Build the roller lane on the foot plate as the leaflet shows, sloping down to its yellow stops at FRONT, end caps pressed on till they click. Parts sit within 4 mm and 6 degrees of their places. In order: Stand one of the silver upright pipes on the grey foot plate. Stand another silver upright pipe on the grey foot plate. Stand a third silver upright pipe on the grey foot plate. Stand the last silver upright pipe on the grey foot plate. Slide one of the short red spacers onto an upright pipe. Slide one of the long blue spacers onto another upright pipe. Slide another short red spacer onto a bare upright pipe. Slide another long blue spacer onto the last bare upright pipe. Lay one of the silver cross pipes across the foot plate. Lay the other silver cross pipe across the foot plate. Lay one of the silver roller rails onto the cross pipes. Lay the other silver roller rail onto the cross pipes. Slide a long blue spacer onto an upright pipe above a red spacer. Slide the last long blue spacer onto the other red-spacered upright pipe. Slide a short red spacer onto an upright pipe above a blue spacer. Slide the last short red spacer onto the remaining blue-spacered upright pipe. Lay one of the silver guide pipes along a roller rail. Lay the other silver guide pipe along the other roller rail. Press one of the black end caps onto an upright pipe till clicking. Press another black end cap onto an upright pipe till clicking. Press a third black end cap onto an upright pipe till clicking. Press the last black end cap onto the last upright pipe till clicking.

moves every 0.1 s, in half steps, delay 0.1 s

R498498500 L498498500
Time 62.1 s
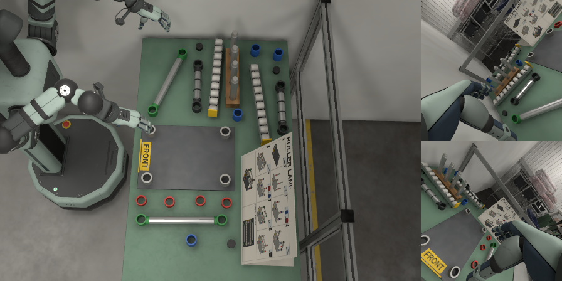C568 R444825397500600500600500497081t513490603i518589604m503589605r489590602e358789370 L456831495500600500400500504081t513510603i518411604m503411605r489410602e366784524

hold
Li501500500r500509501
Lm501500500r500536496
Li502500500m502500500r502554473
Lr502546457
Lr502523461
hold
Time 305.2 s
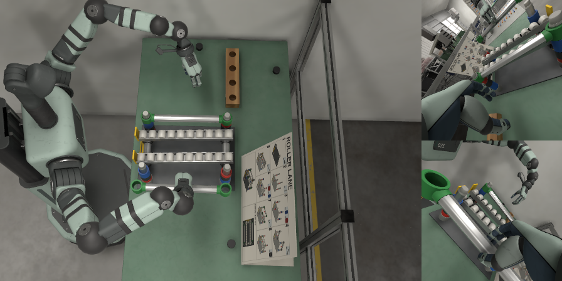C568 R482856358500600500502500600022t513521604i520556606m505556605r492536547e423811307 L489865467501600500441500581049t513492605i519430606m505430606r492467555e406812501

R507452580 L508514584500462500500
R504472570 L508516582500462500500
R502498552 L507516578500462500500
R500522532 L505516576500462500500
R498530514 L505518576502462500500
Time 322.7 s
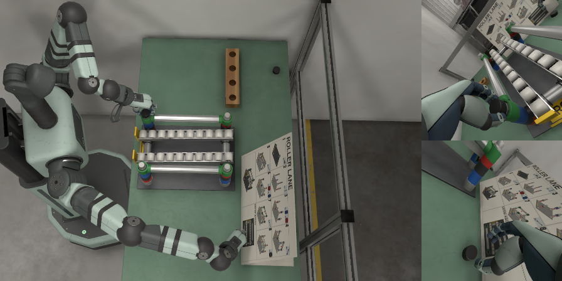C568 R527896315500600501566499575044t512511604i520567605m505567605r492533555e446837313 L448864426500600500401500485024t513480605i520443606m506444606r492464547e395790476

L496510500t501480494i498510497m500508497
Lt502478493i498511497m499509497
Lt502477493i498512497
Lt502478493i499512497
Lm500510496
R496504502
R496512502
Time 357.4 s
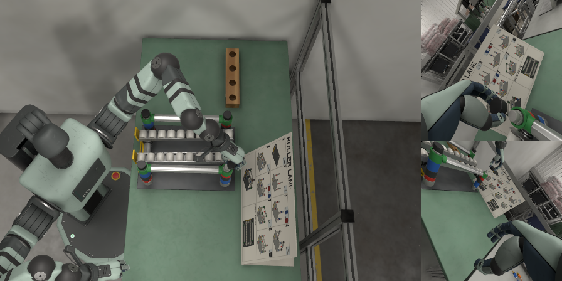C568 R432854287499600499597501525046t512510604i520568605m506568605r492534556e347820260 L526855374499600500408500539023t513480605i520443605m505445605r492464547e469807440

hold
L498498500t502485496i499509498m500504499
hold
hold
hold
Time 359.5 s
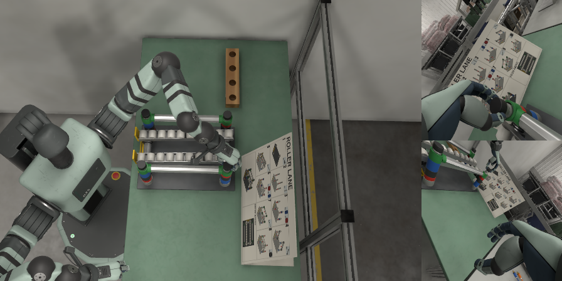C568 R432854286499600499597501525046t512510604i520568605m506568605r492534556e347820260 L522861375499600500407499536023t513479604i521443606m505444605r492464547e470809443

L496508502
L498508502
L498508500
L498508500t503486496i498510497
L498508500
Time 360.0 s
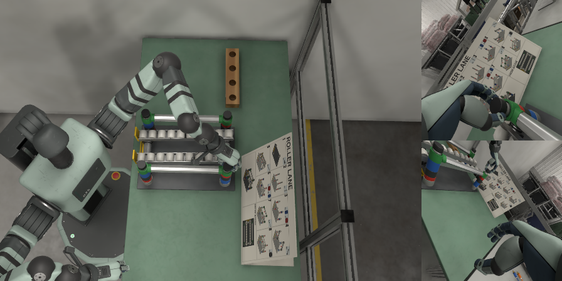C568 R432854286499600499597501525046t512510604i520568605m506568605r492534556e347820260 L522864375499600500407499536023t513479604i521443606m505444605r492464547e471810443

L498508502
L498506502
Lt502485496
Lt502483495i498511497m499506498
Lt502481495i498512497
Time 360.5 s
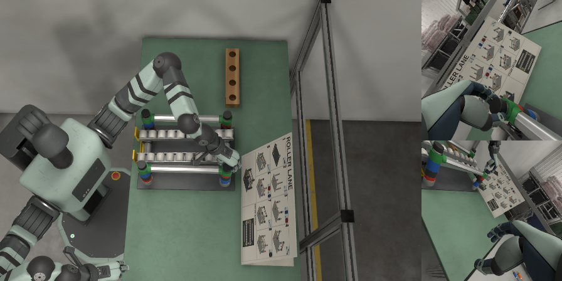C568 R432854286499600499597501525046t512510604i520568605m506568605r492534556e347820260 L522865375500600500407500536023t514480604i520443605m505445605r492464547e471810443

Lt502480494i498513496m500507497
Lt501490498i499506499m500503499
Lt501500500i501500500m501500500
L498500502t500501500i500499500m500499500
L498498502m500499500
L498492500t500501500i500499500m500499500
L496482500i500499500m500498500
L496466496t500505500i500495500m500494500
L494450487500498498500t500509500i500492500m500490500r500501504
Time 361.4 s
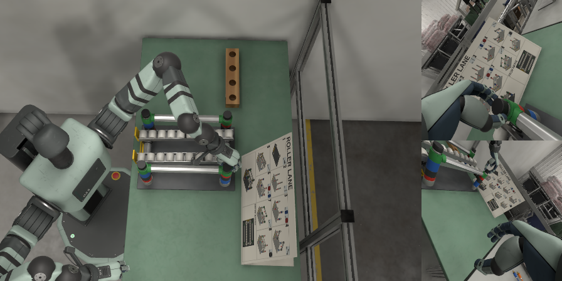C568 R432854286499600499597501525046t512510604i520568605m506568605r492534556e347820260 L522862375499600500407499536028t514483605i520440606m505442605r492464547e470809443

L490448463500496498500t499509500i500491500m500490500
L482458432500494500500t499504500i500494500r500500505
L477474410500492502500r500501505
L476488402500492500500
L482500420500492500500r500501503e490476417
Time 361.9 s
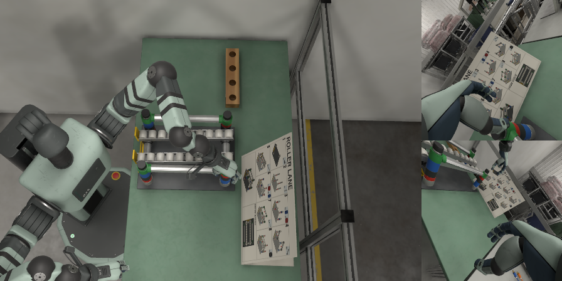C568 R432854286499600499597501525046t512510604i520568605m506568605r492534556e347820260 L518852356500600500405499531046t513490605i520431606m505432605r492466554e468799423

L488508453e494488446
L494510483
L500506498
hold
hold
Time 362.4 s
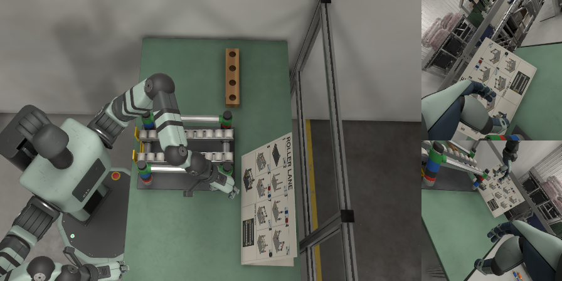C568 R432854286499600499597501525046t512510604i520568605m506568605r492534556e347820259 L517854349499600500404499529046t513490605i520431606m505432605r492466555e467797416

hold
hold
hold
hold
hold
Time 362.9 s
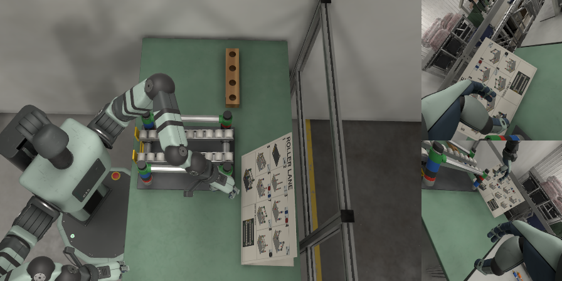C568 R432854286499600500597501525046t512510604i520568605m506568605r492534556e347820259 L517854349499600500404499529046t513490605i520431606m505432605r492466555e467797416

hold
hold
hold
hold
hold
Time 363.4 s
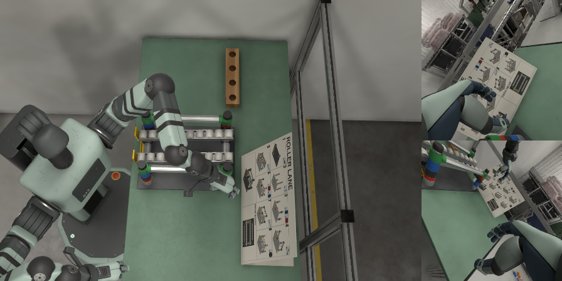C568 R432854286499600500597501525046t512510604i520568605m506568605r492534556e347820259 L517854349499600500404499529046t513490605i520431606m505432605r492466555e467797416

done
